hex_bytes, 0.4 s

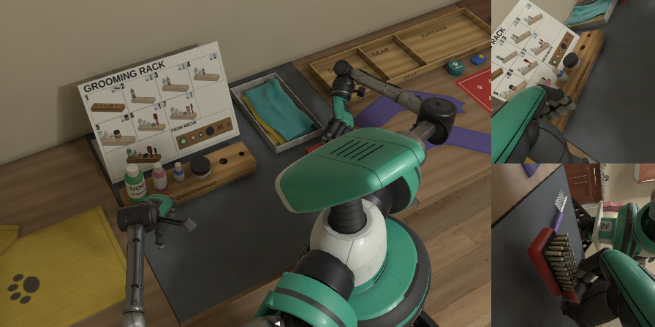R 284 1231 1101, -54 74 -39, 45 -14 -88, 15, tips 16 32 124, 21 64 125, 4 61 125, -12 58 121, -28 60 109. L -162 1110 707, 0 100 0, -15 0 -99, 75, tips 15 -2 124, 21 -92 126, 4 -92 126, -13 -92 122, -28 -94 107. Base. Camera 1272, 2 77 63, 100 -3 0

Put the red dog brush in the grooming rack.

79681578B7F5815841FED80C85E7D48007CF7ED8017F17F7800800800800800800800800800800800800370800800800800800800800800800800800800800800800800800800
